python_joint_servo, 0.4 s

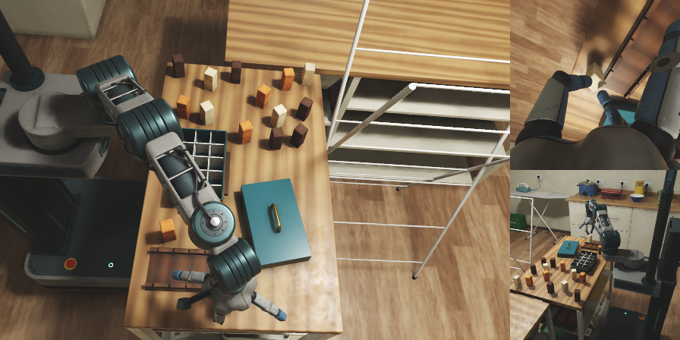R joints -7 63 56 48 -1 76 -125, 521 -412 104, 0 0 -100, 33 94 0, 20, tips 0 -20 158, 124 0 138, 0 19 157, -124 0 138. Torso joints 595. Base. Camera 492 -594 1011, 9 49 -87, 100 0 10
arm.servo_j([-0.120, 1.093, 0.982, 0.843, -0.015, 1.318, -2.188])
arm.gripper.move(0.020)
arm.move_thumb(0.000, -0.020, 0.158)
arm.move_index(0.124, 0.000, 0.138)
arm.move_middle(0.000, 0.019, 0.157)
arm.move_ring(-0.124, 0.000, 0.138)
torso.move(0.595)
base.move(0.000, 0.000, 0.000)

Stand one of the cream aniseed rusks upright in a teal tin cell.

arm.servo_j([-0.124, 1.097, 1.024, 0.859, -0.019, 1.259, -2.176])
arm.gripper.move(0.049)
arm.move_thumb(0.000, -0.034, 0.158)
arm.move_middle(0.000, 0.034, 0.158)
